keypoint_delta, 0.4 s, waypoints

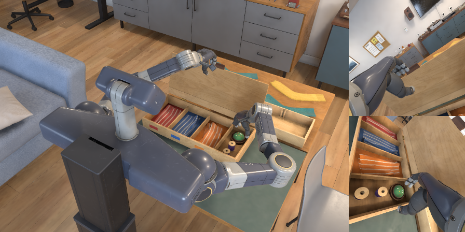R 315 1100 1152, 11 99 5, -38 0 93, 67, tips 15 6 124, 24 87 125, 6 87 125, -10 40 66, -21 39 59. L 163 871 1329, 24 90 37, -48 44 -76, 47, tips 14 -16 124, 21 -78 126, 4 -78 125, -13 -78 122, -28 -81 109. Base. Camera 1207, 0 66 75, 100 0 0

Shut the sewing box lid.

R517480430500499495497500503t500500500i500500500m500500500l499500499 L516497527495503492500502500t500500500i500500500m500500500r500500500l500500500 B500500500
